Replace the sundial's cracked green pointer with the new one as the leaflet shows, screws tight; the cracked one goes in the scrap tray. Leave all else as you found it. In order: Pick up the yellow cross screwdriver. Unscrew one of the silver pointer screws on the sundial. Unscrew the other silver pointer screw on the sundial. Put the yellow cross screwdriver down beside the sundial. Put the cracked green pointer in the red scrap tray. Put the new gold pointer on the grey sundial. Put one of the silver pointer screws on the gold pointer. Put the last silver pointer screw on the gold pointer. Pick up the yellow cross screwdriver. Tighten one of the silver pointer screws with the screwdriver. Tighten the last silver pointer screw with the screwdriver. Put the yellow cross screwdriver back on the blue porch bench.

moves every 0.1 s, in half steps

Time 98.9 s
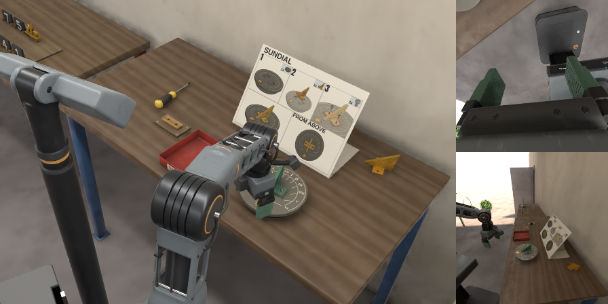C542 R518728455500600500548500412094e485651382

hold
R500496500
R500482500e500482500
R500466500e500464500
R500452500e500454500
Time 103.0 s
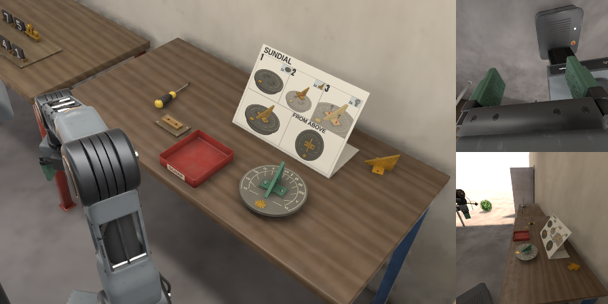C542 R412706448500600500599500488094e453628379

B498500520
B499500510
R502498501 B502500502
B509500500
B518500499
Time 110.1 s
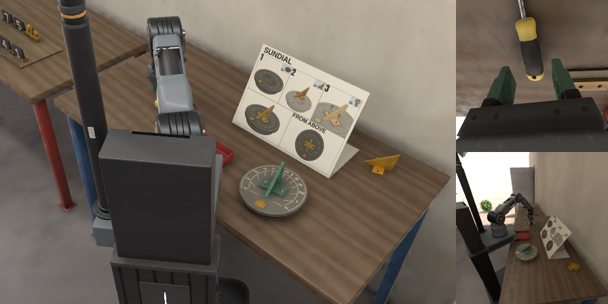C542 R442773628500600500583500445057e456674561

hold
R501524496
R501548492
R499558492
R497546496
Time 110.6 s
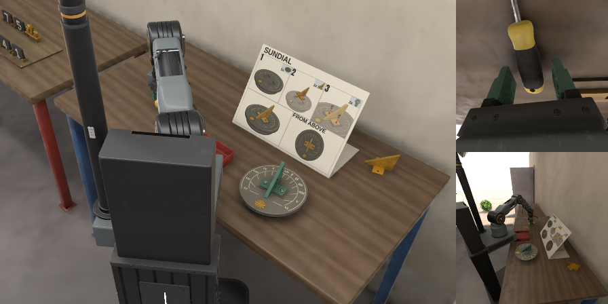C542 R442782627500600500583500445057e455678562

R498526498
hold
hold
R502500500500500500460
R502500500500500500460
R500500500500500500460
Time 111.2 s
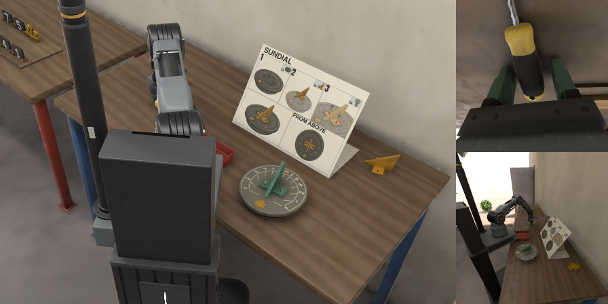C542 R442784627500600500583500445054e455681563

hold
R500500500500500500460
R500500500500500500460
hold
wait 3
R502482500
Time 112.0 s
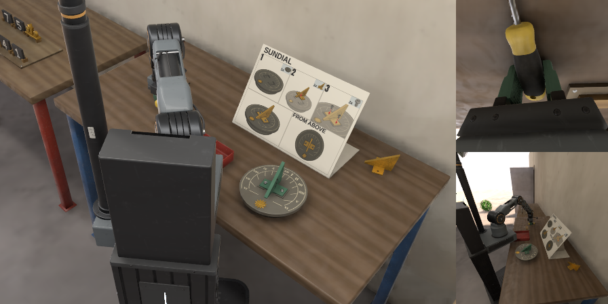C542 R441784627500600500583500445033e455681563

R503460495
R506434477
R510422454
R511420433
R511430425
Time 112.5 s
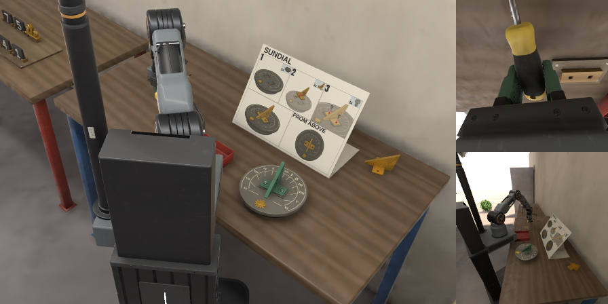C542 R443769619499600501583501445033e457664555

R509450434
R508468452
R504484475
hold
hold
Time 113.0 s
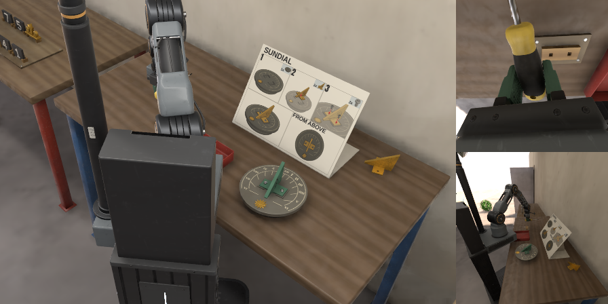C542 R445761608500600500583500445033e458653547

hold
hold
hold
B493500493
B481500480
B466501465
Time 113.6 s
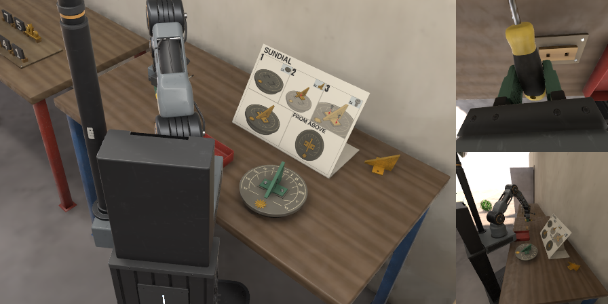C542 R447761606500600500582500443033e459654545

R503496495 B454502452
R504498499 B445503443
B439504437
B436504435
B437504437
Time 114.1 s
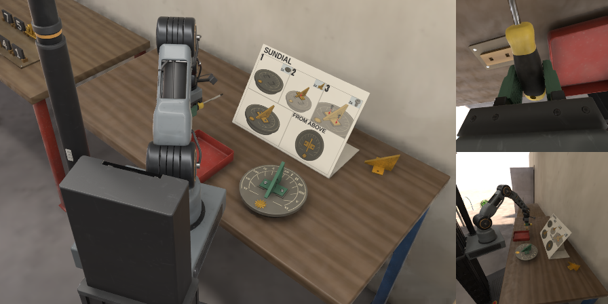C542 R470761579500600500569500427033e469654517

B441503442
B448503449
B459502460
B472501473
R499502503 B487500489
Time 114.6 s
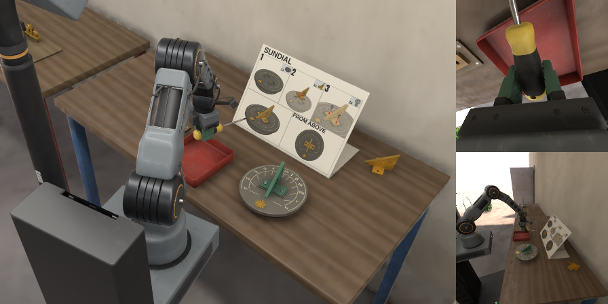C542 R484761553500600501555501417033e472653493

R497502502
hold
hold
hold
R500494493506524513500 B500500500
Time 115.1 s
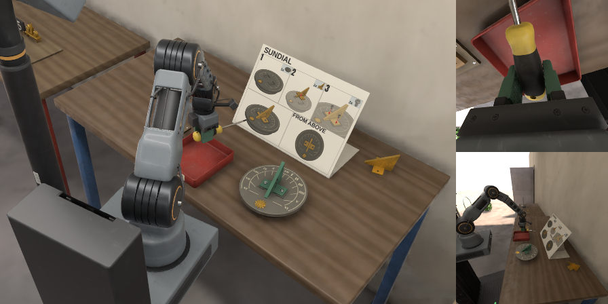C542 R483761553500600500555500417033e472653492

R500488488513552527500
R500482481514578544500
R499478477508592554500
R502476477502596563500
R504476476497590566500
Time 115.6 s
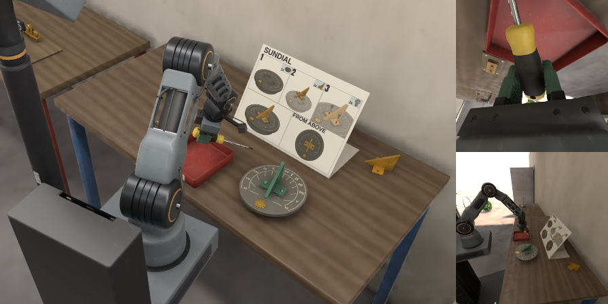C542 R483757548467593519487515402033e479648485

R508484478495570558500
R513494482494548542500
R520508483495524522500
R524516482
R517512489
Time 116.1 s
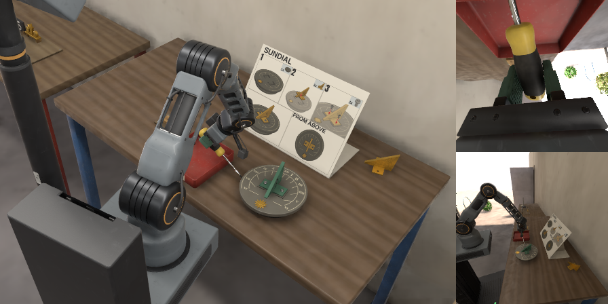C542 R487757543449580531448501414033e487649482

hold
hold
R516484492495500492500
R531470482489500483500
R543458475485500476500
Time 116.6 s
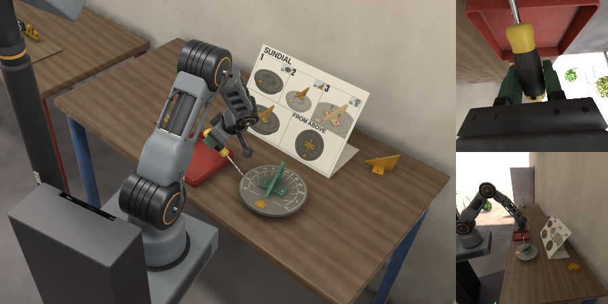C542 R491754541453584529448501414033e487647480

R547458470482500471500
R553460468479500468500
R558464465479500464500
R563470462479500464500
R564476459479500464500
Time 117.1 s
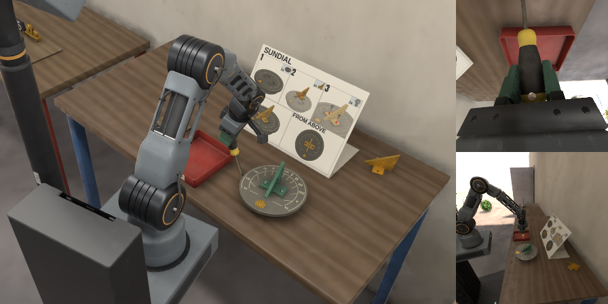C542 R504745533477596514448500414031e483640472

R560482464479500468500
R548488471482500471500
R538492478485500476500
R530496483490500480500
R519496488494500487500
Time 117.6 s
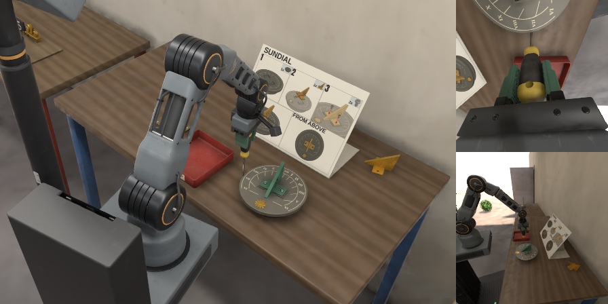C542 R516742526497600502448500415032e482639469

R510498494
hold
R502500499498500497500
hold
hold
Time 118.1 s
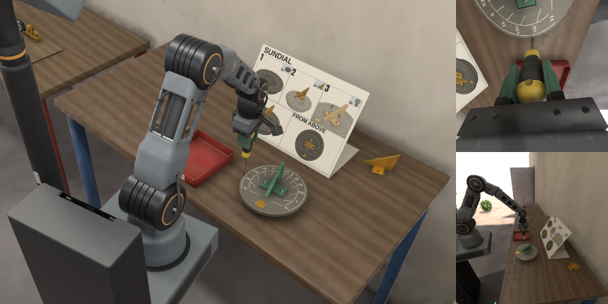C542 R517742525500600501448500415032e482639469

R494476502499536498500
R492450503499572498500
R506428494499590498500
R528426477500590500500
R562456456501592502500
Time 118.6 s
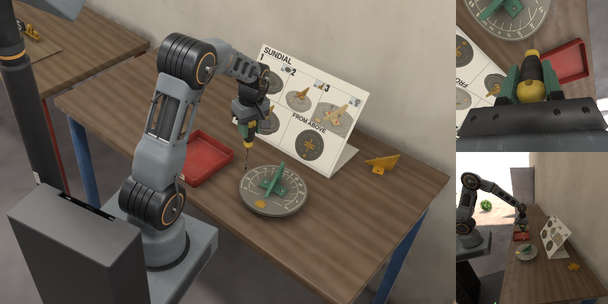C542 R519729524501600500410501456031e479635463

R582494443501592502500
R570524453500590500500
R545530474499584498500
R519522488499554498500
hold
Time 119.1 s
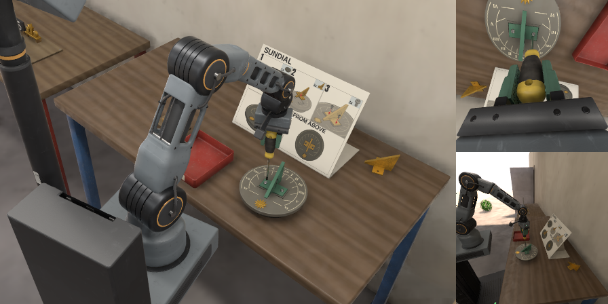C542 R533732514501600500403501524031e485636462

hold
R500500500500500500500
R498500501
R495502503501500502500
R491502504
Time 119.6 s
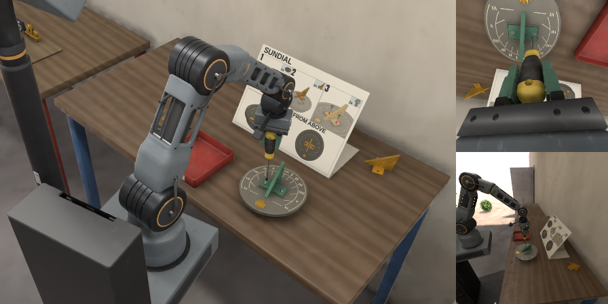C542 R532732515500600500404500528031e485636462

R494504502
R497506499
R500512500
R500516500500492500500
R503512501500452500500
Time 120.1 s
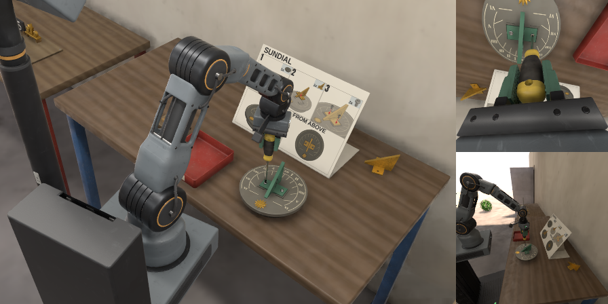C542 R532734515501600500403501523031e486637462

R503508501501410502500
R504508502501386502500
R502508503501380502500
R500508504501378502500
R500508504501378502500
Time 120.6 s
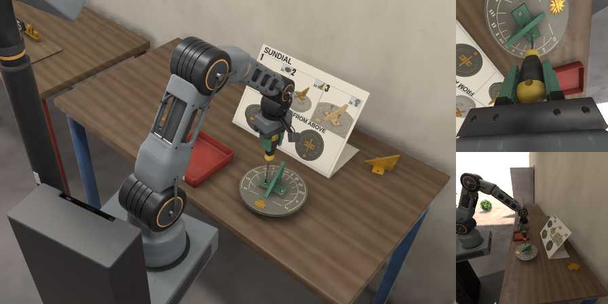C542 R533734515501600500430501429031e486637463

R500508504501378502500
R502508506501378502500
R499506506499378503500
R497506507499380503500
R496506505501380502500
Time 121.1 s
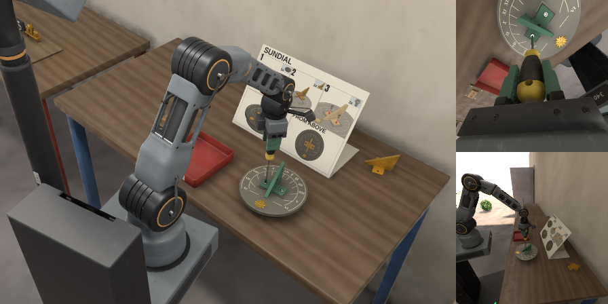C542 R533735516501600500529500404031e486637464

R496506505501380502500
R493506504501378502500
R493506504499378503500
R494506502499378503500
R494506502499380503500
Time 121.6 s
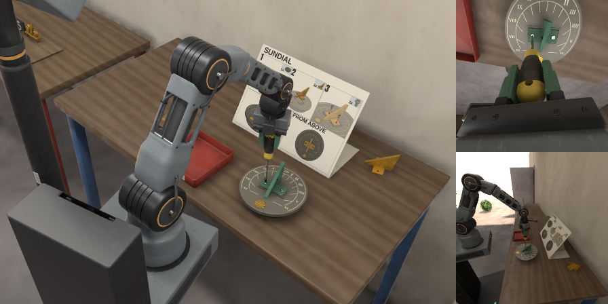C542 R532735517501600500598499481031e486637464

R493506500501380502500
R494506499501380502500
R494506499499378503500
R496506498499378503500
R495506496501378502500
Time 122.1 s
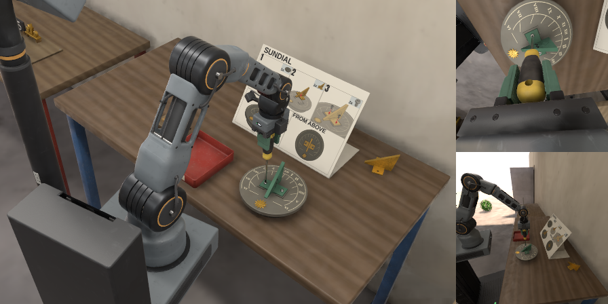C542 R531735517501600500563500578031e486637463

R497506495501380502500
R497506495500380500500
R498506497498380501500
R500506496498380501500
R502504496499386503500
